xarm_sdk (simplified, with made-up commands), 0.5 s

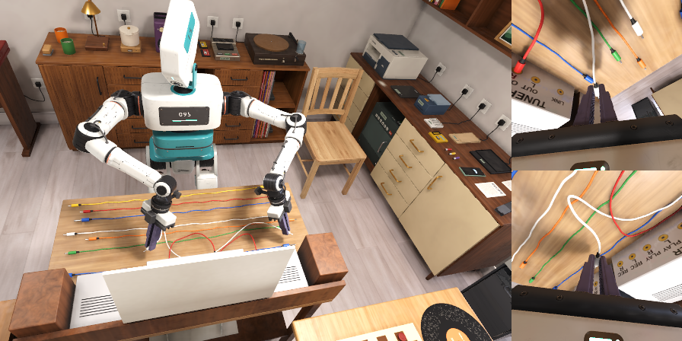R 587 -159 81, 30 -26 -92, 79 60 9, 10. L 593 373 83, 25 34 -91, -80 60 0, 11. Base. Camera 1222 -79 1151, -65 27 -71, 23 96 16
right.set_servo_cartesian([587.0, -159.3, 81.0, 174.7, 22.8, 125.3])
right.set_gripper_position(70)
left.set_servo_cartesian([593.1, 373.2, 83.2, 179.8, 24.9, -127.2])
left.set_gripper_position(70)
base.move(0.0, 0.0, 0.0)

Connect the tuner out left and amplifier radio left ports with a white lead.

right.set_servo_cartesian([592.8, -57.1, 81.6, 171.3, 22.8, 145.6])
right.set_gripper_position(1)
left.set_servo_cartesian([604.3, 336.6, 84.7, 180.2, 25.0, -147.9])
left.set_gripper_position(0)
